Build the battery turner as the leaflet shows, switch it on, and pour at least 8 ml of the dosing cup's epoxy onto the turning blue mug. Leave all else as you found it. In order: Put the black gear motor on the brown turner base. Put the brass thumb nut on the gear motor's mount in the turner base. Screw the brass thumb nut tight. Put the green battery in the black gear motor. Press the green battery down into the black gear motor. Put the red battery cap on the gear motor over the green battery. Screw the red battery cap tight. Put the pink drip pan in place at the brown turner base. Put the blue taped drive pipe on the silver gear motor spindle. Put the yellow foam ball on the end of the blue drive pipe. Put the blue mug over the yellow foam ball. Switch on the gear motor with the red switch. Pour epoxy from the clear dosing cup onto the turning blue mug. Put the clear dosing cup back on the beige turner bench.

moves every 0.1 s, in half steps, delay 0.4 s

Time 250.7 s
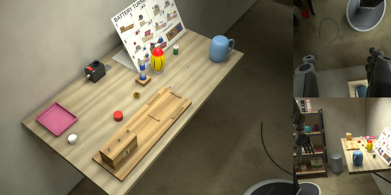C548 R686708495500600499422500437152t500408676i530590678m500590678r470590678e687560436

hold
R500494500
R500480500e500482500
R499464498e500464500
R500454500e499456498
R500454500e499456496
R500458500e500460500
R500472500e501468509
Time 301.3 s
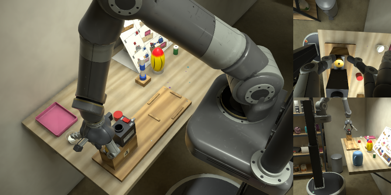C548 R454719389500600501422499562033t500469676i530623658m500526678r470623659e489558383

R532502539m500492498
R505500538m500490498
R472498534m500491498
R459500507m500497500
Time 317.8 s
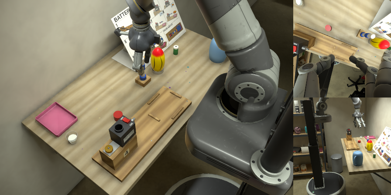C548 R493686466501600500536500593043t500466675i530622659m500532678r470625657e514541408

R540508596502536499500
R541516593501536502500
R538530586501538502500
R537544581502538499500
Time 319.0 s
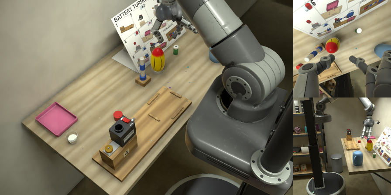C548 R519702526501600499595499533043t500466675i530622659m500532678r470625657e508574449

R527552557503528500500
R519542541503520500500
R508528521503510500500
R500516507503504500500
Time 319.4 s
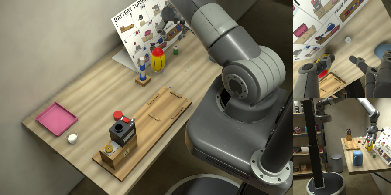C548 R526717543501600499600499505043t500466675i530622659m500532678r470625657e512594463

hold
R500500500
hold
hold
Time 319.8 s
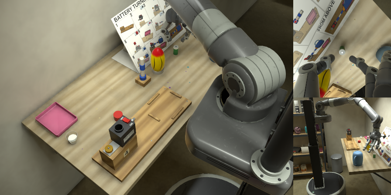C548 R531726552501600498599499489043t500466675i530622659m500532678r470625657e518608469

R500506500501500502500
R500514497
R500528497
R499540498503500500500
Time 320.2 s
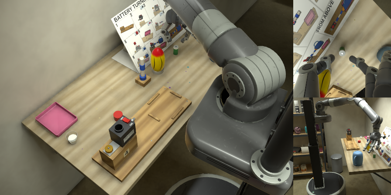C548 R531727553501600499599499488043t500466675i530622659m500532678r470625657e517608469

R500548497
R502546499t500503500i500503497m500496500
R503532500t500511500m500488500
R502520499
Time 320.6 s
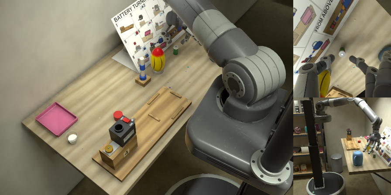C548 R531730552500600500599500488043t500466675i530622659m500532678r470625657e518610470

Rt500511500i500503497m500488500
R499502498t500501500m500499500
Rt500503499i500502498m500494498r500498502
Rt500507497i500499501m500487495r500493506
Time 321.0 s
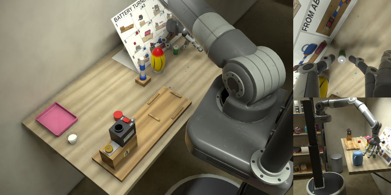C548 R531740552500600501599500488037t500468676i530622660m500529678r470625657e519616471

Rt500510496i500495504m500482493
R500498500i500492506m500484494r500492506
R500486500t500511497i500492506m500484494r500492506
R500472500i500492506r500492506
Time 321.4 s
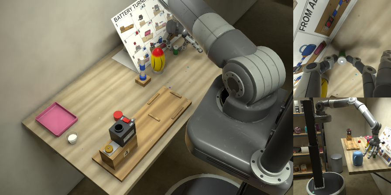C548 R531741552500600501599500488024t500475676i530621660m500522678r470624657e519616471

R500464500i500492505r500492505
R501466502i500494504r500492505
R501480502i500498501r500492505
R500492500i500496502r500492505
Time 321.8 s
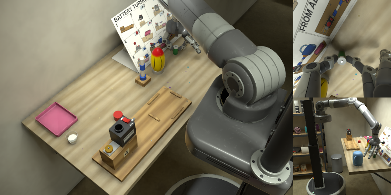C548 R531740552500600501599500488020t500476675i530614666m500520677r470615664e519616471

Ri500497502r500492505
Ri500496502r500494503
R499498498i500496502
R497490492500498500500i500498501
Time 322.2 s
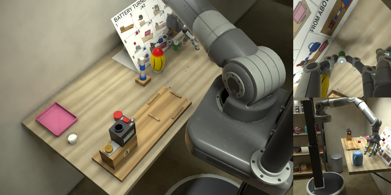C548 R531733552500600501599500488020t500476675i530606671m500520678r470606671e518611470

R492478481500496500500i500497501r500498501
R484458463500494500500
R478440447500490500500
R472428439499488498500i500497501r500498500
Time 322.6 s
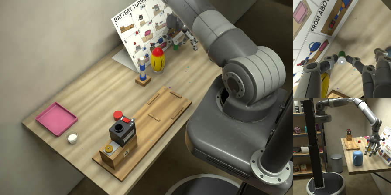C548 R531733552500600501599500488020t500476675i530602674m500520678r470598675e518611470

R471422435497488500500i500496502r500499500e465418446
R471422435497486500500
R472424432499486498500
R472422429499488498500
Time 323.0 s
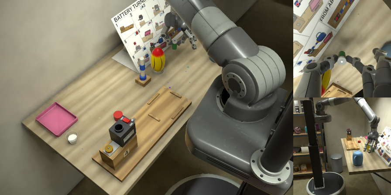C548 R528725545500600502600501493020t500476675i530599675m500520678r470596676e513599465

R474420428497488500500
R474420428497486500500
R474424428497486500500
R470434426497488500500
